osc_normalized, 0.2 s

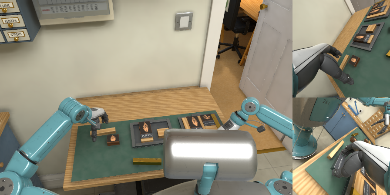R 438 -229 915, 0 -1 -100, -16 99 -1, 54, tips 15 12 124, 21 82 125, 4 81 126. L 520 281 1032, 0 0 -100, -90 43 0, 89, tips 15 5 125, 21 -99 126, 4 -99 125. Camera -155 171 1729, 77 -10 -63, -15 -99 -3

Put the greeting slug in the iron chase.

[0.000, 0.000, 0.000, 0.000, 0.000, 0.000, 0.05, 0.000, 0.035, -0.006, 0.000, -0.041, 0.000, 0.000, 0.000, -0.005, 0.000, 0.000, 0.000, 0.000, 0.000, 0.000, -0.87, 0.000, 0.000, 0.000, 0.000, 0.000, 0.000, 0.000, 0.000, 0.000]
